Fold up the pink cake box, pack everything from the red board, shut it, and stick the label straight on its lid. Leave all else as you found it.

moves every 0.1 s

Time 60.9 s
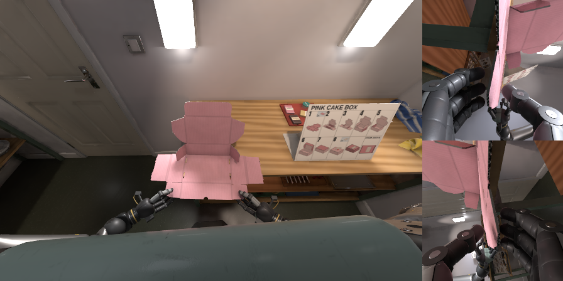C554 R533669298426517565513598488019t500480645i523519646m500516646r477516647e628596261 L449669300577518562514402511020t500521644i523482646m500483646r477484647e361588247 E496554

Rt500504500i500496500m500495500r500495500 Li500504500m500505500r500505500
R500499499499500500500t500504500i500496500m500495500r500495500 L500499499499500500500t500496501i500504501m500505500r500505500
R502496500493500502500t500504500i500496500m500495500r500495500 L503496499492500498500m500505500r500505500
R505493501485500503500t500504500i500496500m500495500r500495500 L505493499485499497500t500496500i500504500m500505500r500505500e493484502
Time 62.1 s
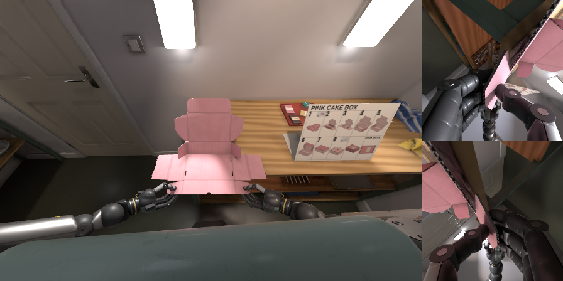C554 R538662301423545546502573432000t500488645i523503644m500505647r477508647e639571260 L455662301576545547501427568000t500511644i523498644m500495646r477492647e355572245 E496554

R506493505481501502500t500532481i500488494m500482491r500478490 L504493503481497498500t500471482m500517491r500521489
R506493505481501502500m500482490r500478489 L503494504481497498500r500522489
R506494506480501501500 L503495504480497498500t500472483
R505495507480502501500t500529482m500481490 L502494505480497499500
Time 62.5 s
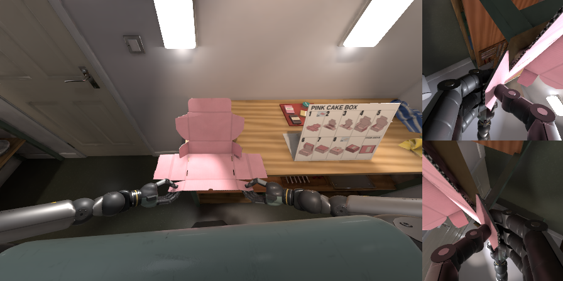C554 R540660303423554533499551414000t500490644i523502644m500505647r477508648e641564258 L457660302576554536496449586000t500510644i523498644m500495646r477492647e354569246 E496554

R505494508480502501500r500477489 L502494506480496499500
R505494508480502500500 L503495506481496499500
R505495508481503500500 L502495507481496499500
R504495509481505500500 L501495508481495499500
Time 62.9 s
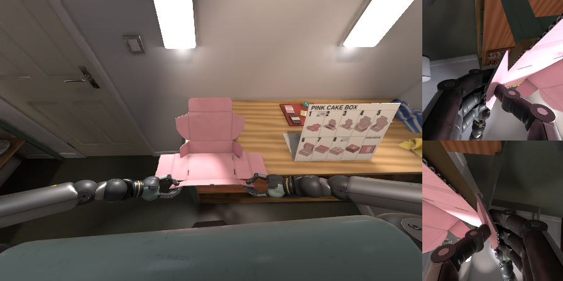C554 R541657306423561520495525403000t500490644i523502644m500505647r477508648e641560259 L458657305576561524490475596000t500510644i523498644m500495646r477492647e355567250 E496554

R503496509481506500500 L500496510481494500500e503498517
R502496510481506500500 L500497510481494500500e504499519
R501497511482506499500 L499497511481493500500e504499517
R501497512482507498500 L498497512481493501500
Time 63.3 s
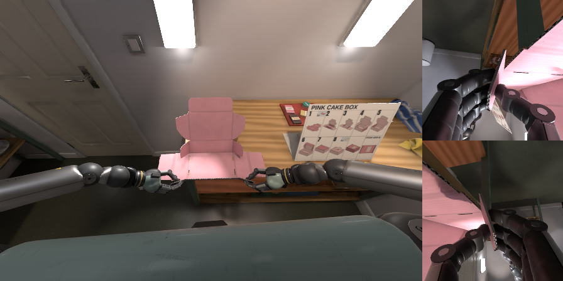C554 R541656310425565511487502401000t500490644i523502644m500504646r477507647e640561262 L458656308575565514482499598000t500510644i523498644m500496646r477493647e356567257 E496554

R501498512482507497500 L498498513482493502500
R500500513482508497500 L499499513482492502500
R500501514482508496500i500489494r500480490e493504522 L499500514482491503500
R500502515482508495500 L498500515482492504500
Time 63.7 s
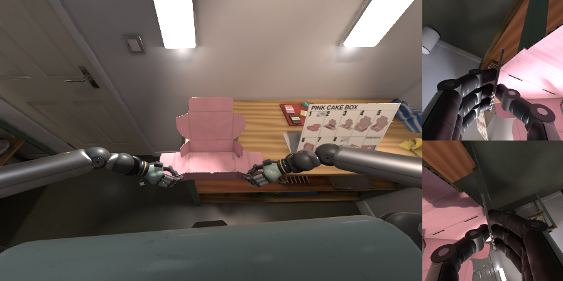C554 R541655316429570499475474407000t500490644i523502644m500504646r477506647e638563270 L458655314571570503470526592000t500510644i523497644m500496646r477494646e359567265 E496554

R501502516483508494500 L498501515483492505500
R501503517483508493500 L498502516483492506500
R501506518483508492500 L498504517483492508500r500518491
R500507520484508491500 L498506519483493508500
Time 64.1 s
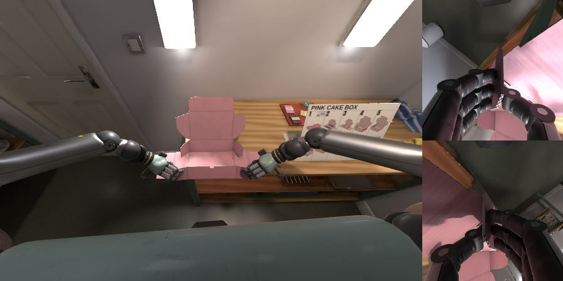C554 R540656323435575489462455419000t500489645i523502644m500504646r477506647e633566280 L458657321565576492458545579000t500511644i523498644m500496646r477495646e364568276 E496554

R500509522484507490500 L499508522483493509500
R501509523485506490500 L499508523485494509500
R501506515491504493500t500531480i500490495m500483491r500482491 L499506515491496506500e517498523
hold
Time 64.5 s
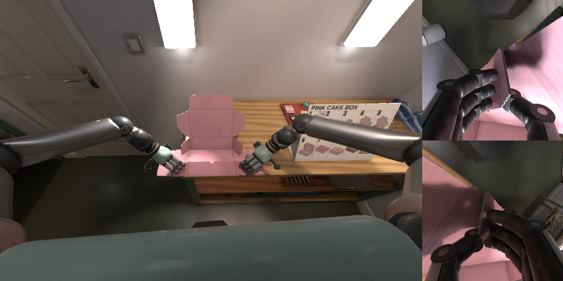C554 R540658330441578479453446430000t500488645i523502644m500504646r477506647e626568292 L458658328559579482449554567000t500512645i523498644m500496645r477494646e372569288 E496554

L498504500
L498504500500499501500
hold
hold
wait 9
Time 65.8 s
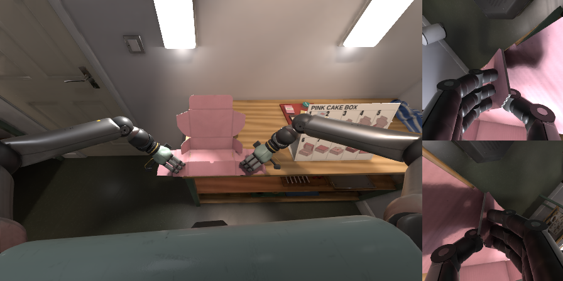C554 R540658330441578480453446430000t500488645i523502644m500504646r477506647e626568293 L458658328560578482449554567000t500512645i523498644m500496645r477495646e372568289 E496554

R503504496506498503500 L498503496506503498500
R503502492511494507500 L497501492512506494500
R503500489514493508500r500483492 L497500488514507492500
R503499487514493508500 L497499487514507492500t500470481i500510495m500515493r500516492
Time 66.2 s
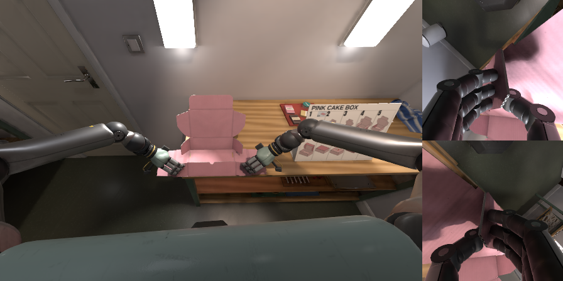C554 R541658328435575485463452421000t500488645i523502644m500503646r477505646e630567285 L458658325565575488459548578000t500512645i523498644m500496645r477495646e368569282 E496554

R502499486515493508500 L498498487515507492500
R502500485515492508500 L498499486515507492500
R502500484515492506500 L498499485516507494500
R502500484516493505500 L499499484517507496500
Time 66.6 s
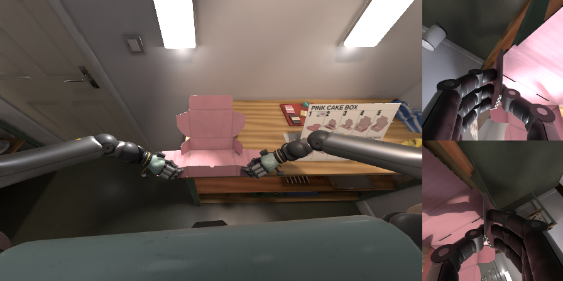C554 R541656323428569493477468408000t500489645i523502644m500504646r477506647e635566277 L458656321572569497472532591000t500511644i523498644m500496646r477495646e362569272 E496554

R502500482517493504500 L498499482517507497500
R502500482518494503500 L498499482517507497500
R501499483518495503500 L498499483518506498500
R501498483519495502500 L499500483519505499500
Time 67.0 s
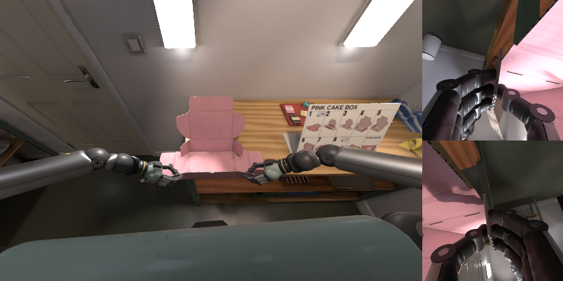C554 R541656316425566504487491401000t500490644i523502644m500504646r477506647e638563268 L458656314574566507483509598000t500510644i523497644m500496646r477494646e358568263 E496554

R502499484519495502500 L499500484519504499500
R502500486518496501500 L499500485518504499500
R501501491511498501500 L499501490511502500500
hold
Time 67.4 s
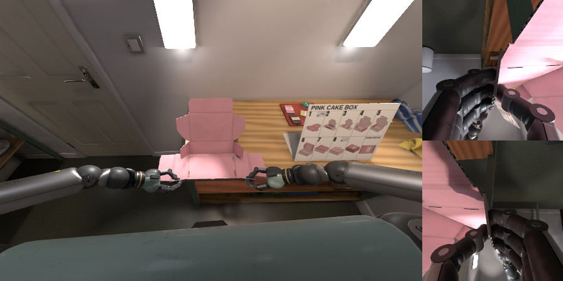C554 R542655311424563514493514401000t500490644i523502644m500504646r477506647e641561262 L458656309575564518488486598000t500510644i523497644m500496646r477494646e356567255 E496554

R501500501502500501500t500529482i500488494r500482491
L498500501501500499500t500472483m500517491r500518491
hold
hold
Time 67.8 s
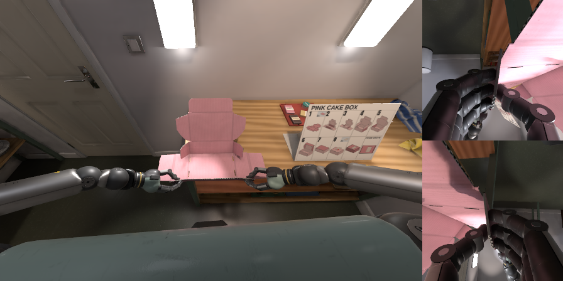C554 R542655311424563515493515401000t500490644i523502644m500504646r477506647e641561261 L458656309575563519488485598000t500510644i523497644m500496646r477494646e355567254 E496554

R499499498500500493500t500523487i500491495m500487493r500486493 L500499498500499507500t500478488i500509496m500513494r500514494
R498499497500501486500t500508497i500497499m500495498r500495498 L501499498500499514500t500492497i500503499m500504498r500505498
R498498498501502483500t500499500i500499500m500501500r500501500 L501498498500499517500t500501500i500500499m500499500r500499500
R498499498500502483500i500499499 L502499498499499517500i500501499e506499522
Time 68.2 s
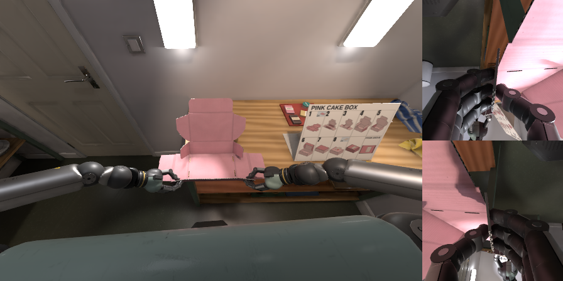C554 R541655311436575516494516402000t500488645i523504645m500505646r477506647e640560262 L458656308563575519489484598000t500512645i523495645m500495646r477495646e356567258 E496554

R498499498500501483500i500500499m500501500r500502501 L502498498499498517500t500500499i500500499m500499500r500498500
R497499498500501483500t500500499r500502500e492507525 L502498499500498517500t500500499r500498500
R497498498501501482500t500498499i500503499m500503499r500504500 L503498499500499518500t500502500i500497500m500497500r500497500
R497499498501501482500t500493499i500508500m500510499r500508499 L503499498500499518500t500507500i500491501m500492500r500491500
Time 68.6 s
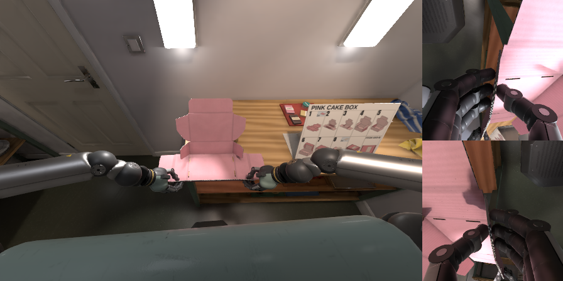C554 R541655310457589518496518402002t500487645i523505644m500506646r477508647e637563272 L458655308542589520491482598002t500513644i523494645m500493646r477492647e361567270 E496554

R497499498501501482500t500488500i500513502m500513500r500512500 L503499498500499518500t500512500i500487501m500487500r500488500
R497499498501501482500i500513502m500512501r500511500 L503499498500499518500t500510500i500488501m500488500r500489500e536498556
R497499497501501483500t500494501m500508501e462509558 L503500498500499518500t500505500i500492501
R497500498501501484500t500499501i500505501 L502500498500499517500e550490556
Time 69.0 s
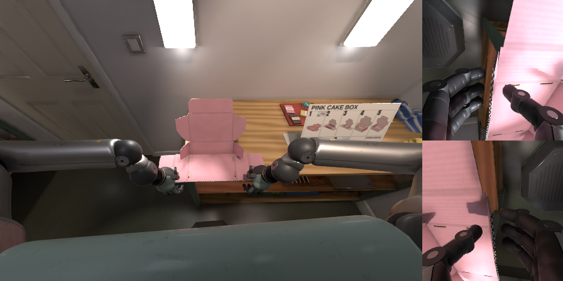C554 R541655309481596520500520402025t500476645i523519646m500519646r477520647e626568291 L459655308518596521495480598025t500523644i523481646m500481646r477480647e375566292 E496554

R498499500501501489500t500501500 L501499498500499511500
hold
Ri500501500 L500500497i500499500
hold
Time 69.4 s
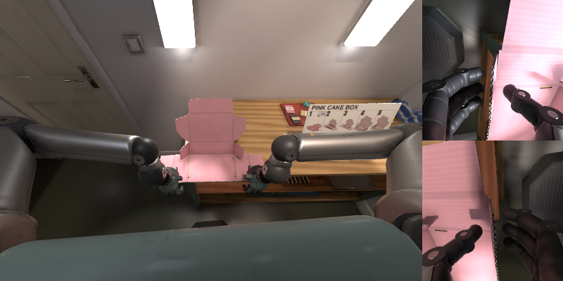C554 R540655309490597521501521402026t500477645i523520647m500521647r477521647e618568301 L459655307508597521496479598026t500523644i523480646m500479646r477479647e384564301 E496554

hold
R500500499
Rt500503500i500497500m500497500r500496500 Lt500498500i500503500m500503500r500504500
Rt500505500i500495500m500495500r500494500 Lt500496500i500504500m500504500r500505500
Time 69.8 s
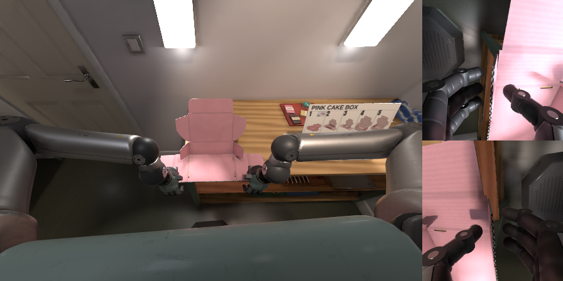C554 R540655309490597521501521402025t500478645i523521646m500521647r477521647e618568301 L459655307508597521496479598026t500523644i523479646m500480646r477480647e384564301 E496554

Rm500495500 Li500504500m500504500r500505500
Rt500504500i500495500m500495500r500494500 Lt500496500i500504500m500504500r500505500
Rt500504500i500495500m500495500r500494500 Lt500496500i500504500m500504500r500505500
Rt500504500i500495500m500495500r500494500 Li500504500m500504500r500505500
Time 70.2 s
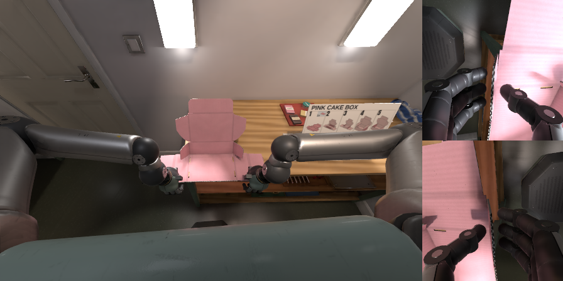C554 R540655309490597521501521402014t500483645i523515647m500515647r477514647e618569301 L459655307508597521496479598016t500519644i523484646m500485646r477486647e384564301 E496554

Rt500504500i500495500m500495500r500494499 Lt500496501i500504500m500505500r500505500
Rt500504500i500495500m500495500r500494499 Lt500496501i500504500m500505500r500505500
Rt500504500i500495500m500495500r500494500 Lt500496500i500504500m500505500r500505500
Rt500504500i500495500m500495500 Lt500495500i500505500m500505500r500505500
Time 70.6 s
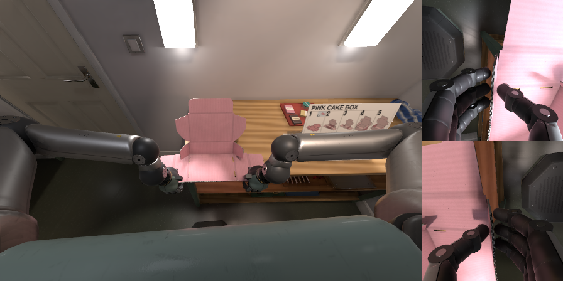C554 R540655309490597521501521402005t500486645i523510647m500510647r477508646e618569301 L459655307508597521496479598008t500515645i523488646m500489646r477491647e384564301 E496554

Rt500504500i500495500m500495500r500497500 Lt500495500i500505500m500505500r500505500
Rt500505498i500498499m500497499r500497498 Lt500495500i500505500m500505500
Rt500516492i500492496m500492496r500490495 Lt500499500i500502500m500501500r500501500
Rt500527484i500486493m500486493r500485492 Lt500488494i500505497m500505497r500507496
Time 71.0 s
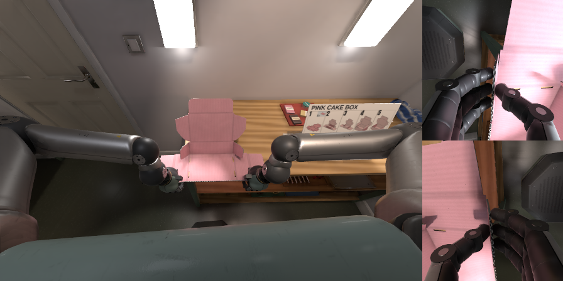C554 R540655309490597521501521402000t500489645i523506646m500506646r477505646e618569301 L459655307508597521496479598000t500512646i523493647m500494647r477494647e384564301 E496554

Rt500529481i500484492m500485492r500483491 Lt500477487i500511494m500511494r500513493
Rt500529482i500484492m500484492r500482492 Lt500469480i500516492m500516492r500517491
R499499503500496499500r500482491 L499499502500504500500t500471481
R497499509500488499500 L497499509500512501500m500516492r500517491
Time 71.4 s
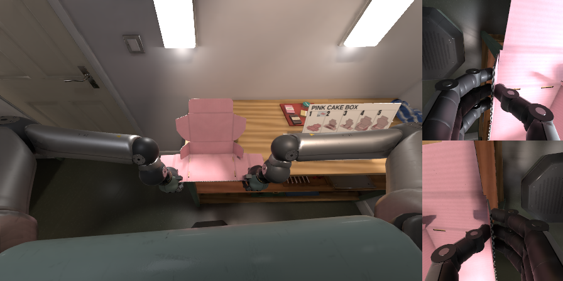C554 R540655310490597520503521402000t500491644i523506646m500505646r477504646e618568301 L459655308508597521498479598000t500509644i523494646m500495646r477496646e383564301 E496554

R495499512500483499500e503495499 L497498512500517501500i500516492
R495499511501482499500e502494500 L499498512501518500500
R495499509502481499500 L500498509501519500500
R495500507502481500500 L502498507502519500500e494496495
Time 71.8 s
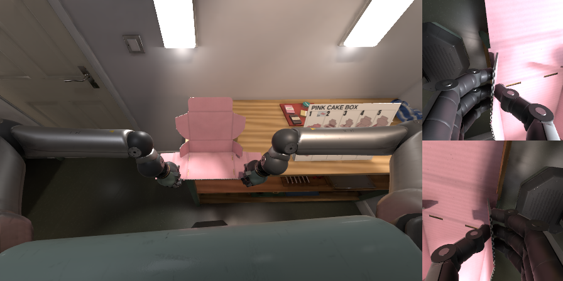C554 R539654315487597519529522407000t500491644i523505646m500505646r477504647e619566301 L458655313512598518524479595000t500509644i523494645m500495646r477495647e379562298 E496554

R496501506501482500500 L503499506502519500500e496495497
R495501506501481501500 L504500506502519500500i500514494r500519490
R495500505502481501500 L504500506502519499500
R495500503502481501500 L504499505501519499500
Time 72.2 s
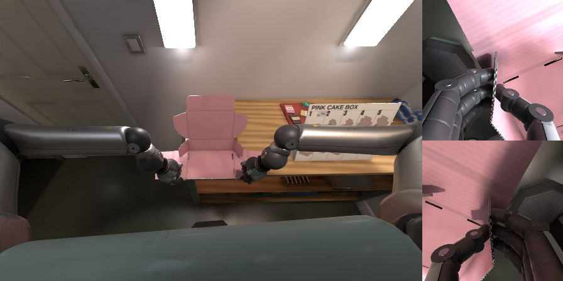C554 R538654318484597517551523417000t500491644i523505645m500505646r477505647e620565300 L458654316515597518547477585000t500509644i523495645m500495646r477495647e378561296 E496554

R494500503501481501500 L505499504501519499500
R494500503500481501500 L506500504501519498500
R494500502500480502500 L507500504500519498500
R493501502500480502500 L507501503500519498500
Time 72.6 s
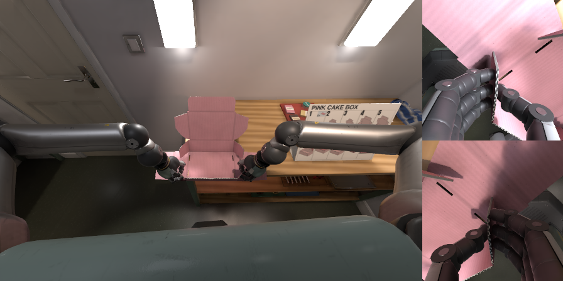C554 R536654320479597513574524437000t500490644i523505645m500505646r477505647e621565299 L460654319520597514571476566000t500509644i523495645m500495646r477495647e377560296 E496554

R493500502500481502500i500486494 L507501503500519498500
R493500502499481502500 L507501502499519498500
R493499503500481502500 L508500502499519498500
R493500503500481501500e495496507 L508500502500519498500e506496506
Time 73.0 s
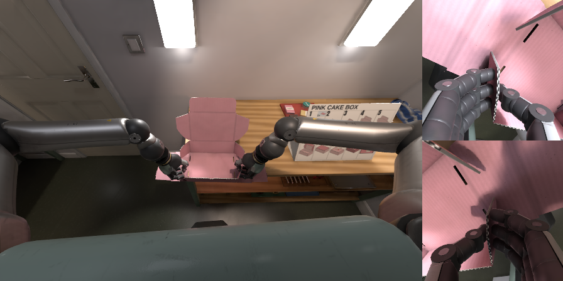C554 R533654322475597506588525461000t500490644i523505645m500505646r477505647e620565300 L463654320524597507587475544000t500510644i523495645m500495646r477495647e378559297 E496554

R493500503500481501500 L507500502500519498500i500512495
R493500502500481502500 L508500502500519498500
R493500501500482502500 L508500501500519499500
R493500499500482501500 L508500500500519499500
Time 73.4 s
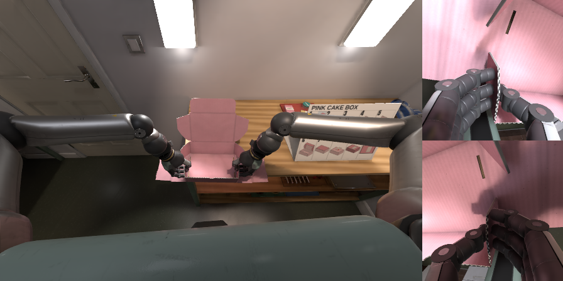C554 R531654323473596498596526487000t500490645i523505646m500505646r477504646e617564303 L465654322526597499595474517000t500510644i523495645m500495646r477495646e382558300 E496554

R493500498500481501500 L508500499500519498500
R493501498500481501500 L508500498499518498500
R492501498499482501500 L508500498499518498500
R492500498499482502500 L508500498500518499500
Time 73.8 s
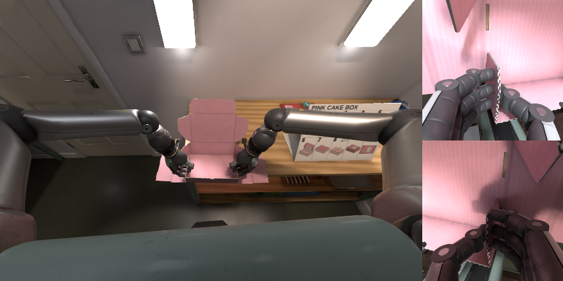C554 R528654323474596490595527514000t500489645i523505646m500505646r477504646e613563307 L468654322526596491596473491000t500510644i523494645m500495645r477496646e386557303 E496554

R492500498500481502500t500530480m500486493 L508500498500519499500
R492500498500481501500 L508500498500519498500
R493500498500482501500 L508500498500518498500
R492500498500482501500 L508500497499518499500
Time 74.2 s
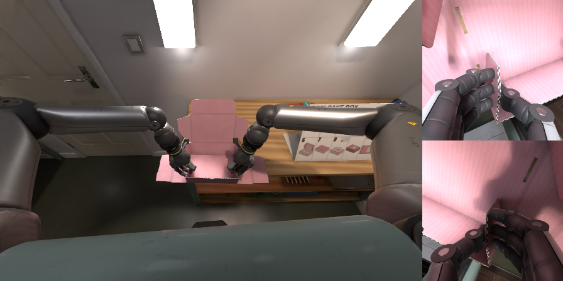C554 R525654322477596483587528540000t500489645i523505646m500505646r477504646e607563312 L471654321524596484589472464000t500510644i523494645m500495645r477496646e391556307 E496554

R494500499500486501500 L507500498499514499500
L504500498500507499500
R498499499500499501500
hold
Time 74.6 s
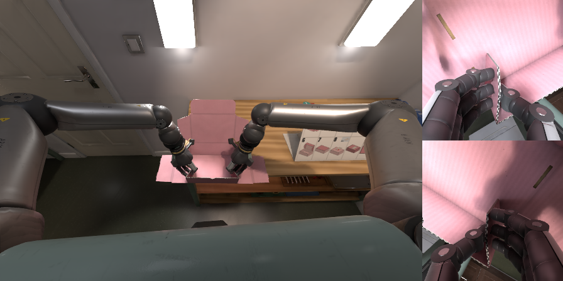C554 R524654322480596479581528551000t500489645i523506646m500505646r477504646e604563314 L473655321521596480583472453000t500510644i523494646m500495645r477496646e395555309 E496554

R499499499
hold
R500499500501504501500t500517492i500492497m500493497r500491497 L500499499501496499500t500484492i500507497m500508497r500509496
R502499499502511500500t500501500i500499500m500499500r500499500 L498499499502489500500t500499500i500501500m500501500r500501500
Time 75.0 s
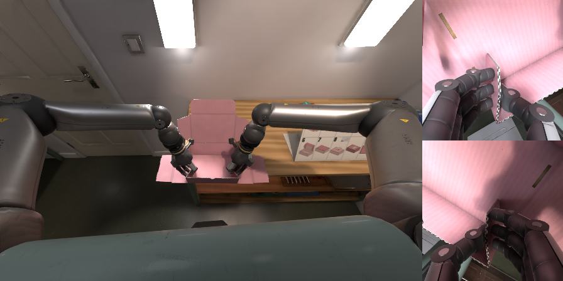C554 R524654322479596481583528548000t500489645i523506646m500505646r477504646e605563314 L472654321522596482585472456000t500511645i523494646m500495646r477496646e394555309 E496554

R504499499503516500500t500499500i500501500m500501500r500501500e512499492 L496499499502484500500t500501500i500499500m500499500r500499500e490500493
R504499498503518500500 L495499499503482501500
R505499499503519499500t500500499i500502500m500501500r500500499 L494499499503482501500t500500499i500498500m500499500r500499500
R506499499503518499500t500500499m500501500r500500499 L494499499503483501500t500500499m500499500
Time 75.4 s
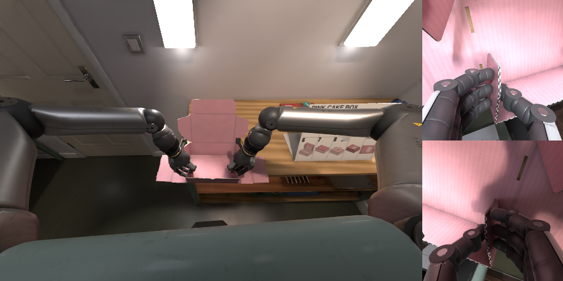C554 R526654322477597489592525529002t500486645i523507646m500506646r477506646e610562310 L470654321524597491593475475002t500513645i523493646m500493646r477494646e389555306 E496554

R506499498503518499500t500496499i500506500m500506500r500504500 L494499499503482501500t500504499i500495500m500494500r500495500
R506499498503518499500t500491499i500510500m500513500r500512500 L495499498503483501500t500509499i500491500m500488500r500487499
R506499498502517499500t500488499i500513500m500514500r500518500 L494499497502483501500t500512500i500488500m500485500r500483499
R506499497502517499500t500488500i500513500m500513500r500518500 L494499496502483501500t500512501i500487501m500486501r500485501
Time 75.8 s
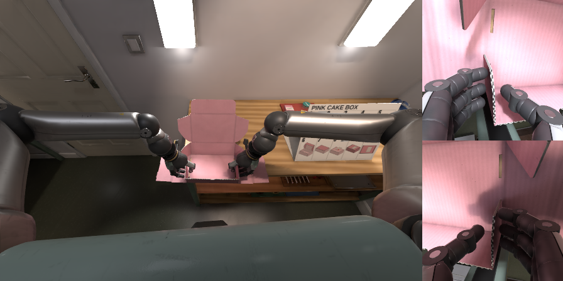C554 R528654322477597499597523505019t500480644i523516646m500516646r477516646e614563307 L468654321523597500597477499018t500520644i523485646m500483646r477483646e385556303 E496554

R506499496502517499500t500490500i500511500m500510500r500511500 L494499496502483501500t500509501i500489501m500490501r500490501
R506499496502517499500t500495501r500505501 L494499496501483501500
R506499496502517500500 L494499496501483501500
R506499497502517500500 L494499496502483501500t500501500
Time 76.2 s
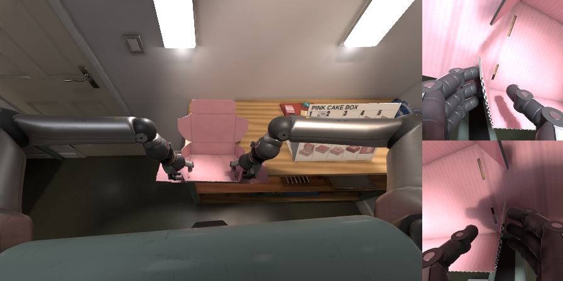C554 R531653321479597509595523478037t500471645i523526646m500526646r477527647e616564304 L465654320520597509594478527036t500528645i523474647m500474647r477474647e383558301 E496554

R505493498501514499500r500499500 L495492497502486501500
R501482498t500501500 L497479497
R499472499 L498469498500499500500
R499468499e500480504 L500465499e498476500
